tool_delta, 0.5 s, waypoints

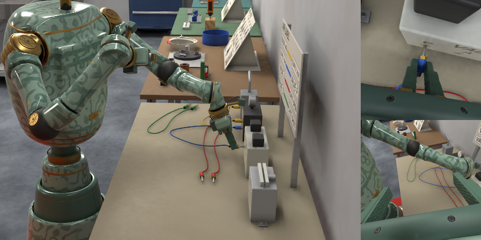R -121 461 1620, 27 40 88, 96 -13 -23, 110. L 185 799 1757, 39 92 -2, -5 0 -100, 14. Base. Camera 851, 0 37 93, 100 0 0

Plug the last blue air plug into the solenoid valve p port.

R500500500 L516501507500500500487 B500500500
